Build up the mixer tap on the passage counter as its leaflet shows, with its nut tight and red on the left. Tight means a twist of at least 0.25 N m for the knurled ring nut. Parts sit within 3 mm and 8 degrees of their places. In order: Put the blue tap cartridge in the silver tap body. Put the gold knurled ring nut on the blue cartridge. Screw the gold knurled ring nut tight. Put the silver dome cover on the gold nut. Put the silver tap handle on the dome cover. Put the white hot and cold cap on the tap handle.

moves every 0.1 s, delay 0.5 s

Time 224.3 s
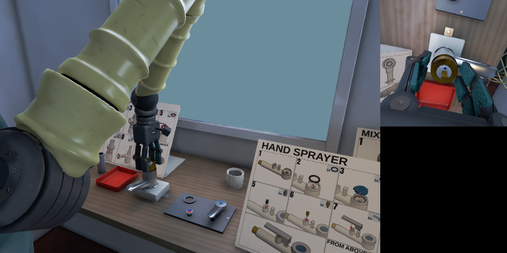C519 R464609461501600500465500406056e512461399

R499499500500446501500e523522495
R499499499500447500500e522523496
R500500500500449500500e518520497
R499501500500457500500e513515499
R499500500500468500485e509511499
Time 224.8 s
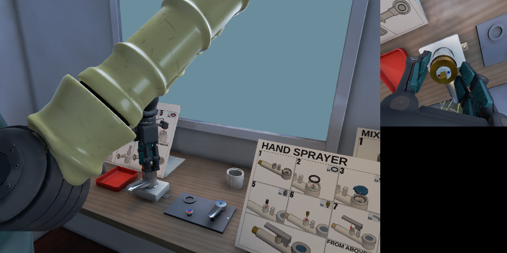C519 R465609461501600500560499420056e528473396

R499499500500482500500
R500500500
hold
hold
R500500500500500500494
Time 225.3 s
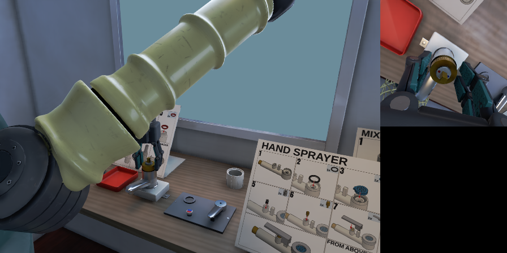C519 R464609461501600500600499495051e537482394

hold
hold
R500500500500512500500
R499500500500525500500
R499500500500538500500e490488502
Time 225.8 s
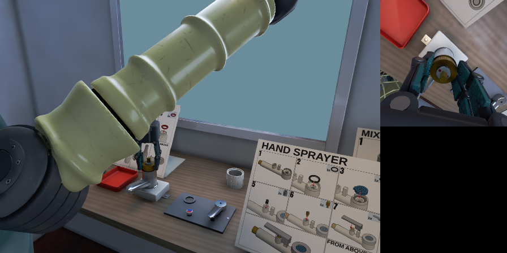C519 R464609461501600500600499497045e537483394

R499500500500548500500e487486502
R499500500500553500500e483482503
R499500500500554500500e480479503
R499500500500554500500e477478503
R499500500500554500500e475477503
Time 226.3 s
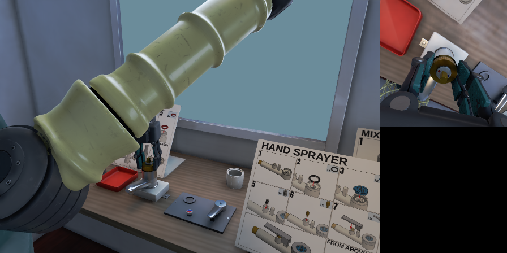C519 R465609461501600500590499456044e534479395

R499500500501554500500e471476504
R499500500501554500500e468475505
R499500500500554499500e464475505
R498500500500554499500e460475506
R498500501500553499500e458476506
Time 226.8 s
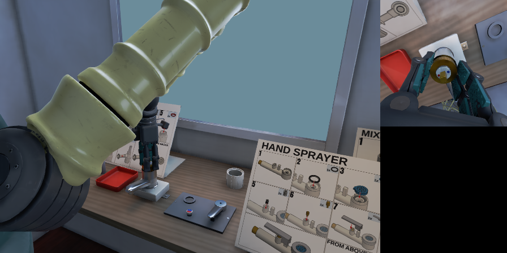C519 R465609461500600499520499402044e523469397

R499500501500553499500e455477507
R499500501500554499500e454479507
R499500501500554499500e453481507
R499500501500554499500e452483507
R499500501500554499500e452485507
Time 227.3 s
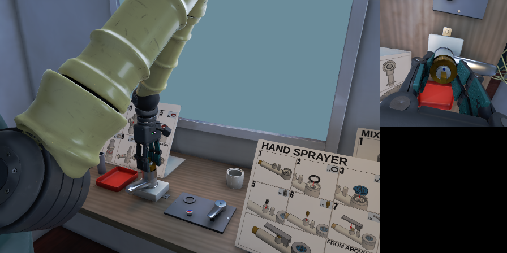C519 R464609461500600500428499430044e505456400

R499500501500553499500e454488507
R499499501500553499500e455490506
R499499501500553498500e456493506
R499499501500554498500
R499499501499554499500
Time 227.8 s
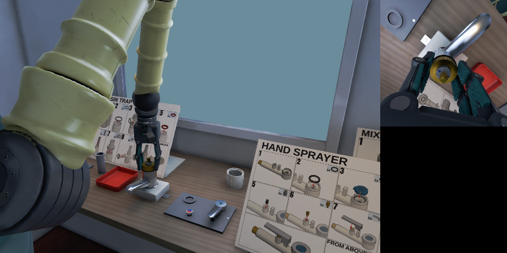C519 R464609461499600500406499534044e483447403

R499499501499554499500
R499499501499554499500
R499499501499551499500
R499499501499542499500
R500499501499531500514e478502503
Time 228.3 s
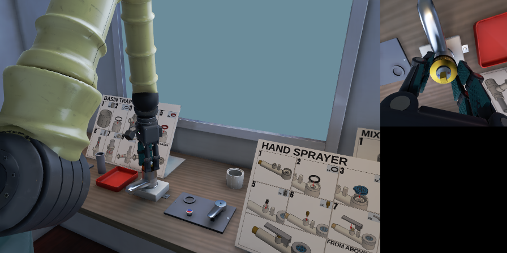C519 R464609461499600501468499595044e462444407

R500500501500518500512e490501502
R499501500499505500500e497501502
R499501499499489500500
R500500499500476500500
R500500499500462500500
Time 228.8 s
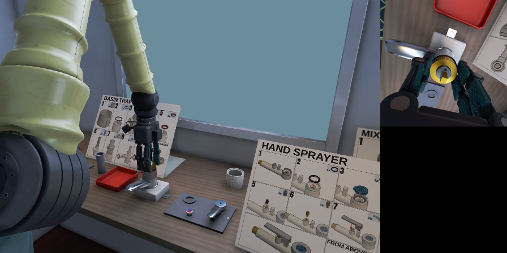C519 R464609461500600501549499587047e446444409

R500500499500451500500
R500500500500447500500
R500500500500447500500e536501496
R500500500500447500500e537503496
R499500500500447500500e537504495
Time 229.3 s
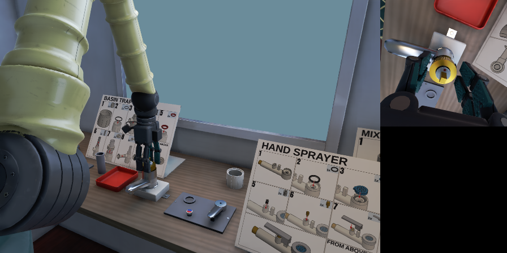C519 R464609461500600500524500597057e451444409

R499500500500446500500e537506495
R500500500500447500500e539507495
R500500500500447500500e540509495
R500500500500447500500e541512494
R500499500500447500500e543514494
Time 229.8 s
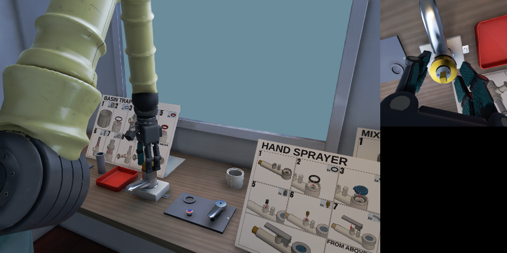C519 R464609461500600500424500565057e470445406

R499499500500447500500e544516494
R499500500500447500500e544519495
R500501500500447500500e543522494
R500500500500447500500e541523494
R500500499500446500500e539524495
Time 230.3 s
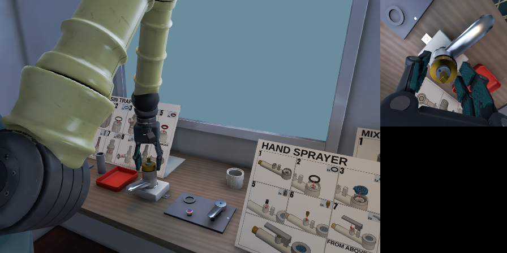C519 R464609461500600500402500480057e492450402

R499500499500446500500e536524495
R499500500500447500500e532525496
R500500500500447500500e529524496
R500500500500447500500e526523496
R499500500500446500500e523523497
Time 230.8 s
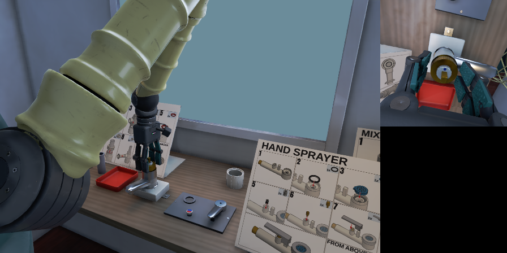C519 R464609461500600500465500406057e514462399

R499500500500446500500e521522497
R500500500500447500500e519520497
R500500500500449500500e517519498
R499500500500457500500e513515499
R499500500500468500460e508511499
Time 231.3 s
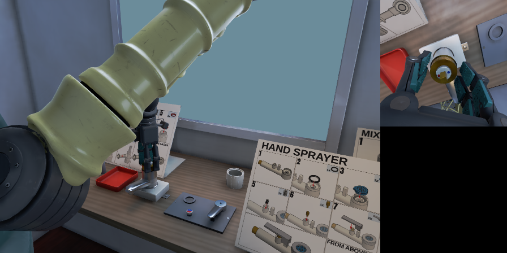C519 R464609461500600500568500427057e529474396

R499500499500482500460
R499500499500494500460
R499500500500499500460
R499500500500500500490
R499500500500501500490
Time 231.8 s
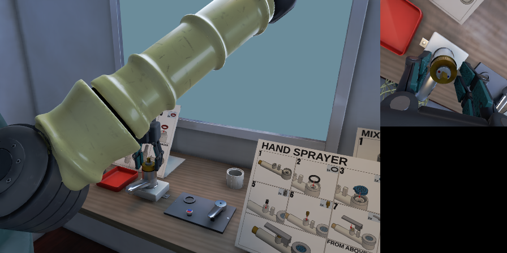C519 R464609461501600500600499495052e537483395

R499500500500501500490
hold
hold
hold
R499500500500511500500
R499500500500525500500
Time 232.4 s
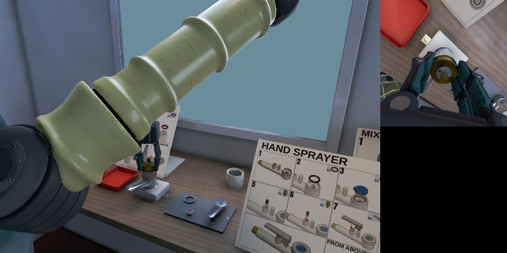C519 R464609461501600500600499497044e538483395

R499500500500539500500e491489501
R499499500500548500500e488486502
R499499500500552500500e483482502
R499499500500554500500e480479503
R499499500500554500500e478479503
R499499500500554500500e476477503
